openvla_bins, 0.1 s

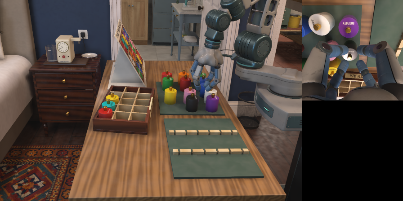R 209 -63 1214, -14 90 42, -68 22 -70, 33, tips 0 -26 158, 26 0 157, 0 26 157, -26 0 157. Base. Camera 585, 2 -90 -43

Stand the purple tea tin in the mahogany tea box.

137 130 131 128 128 127 53 128 128 128 128 128 128 128 128 128 128 128 128 128 128 128
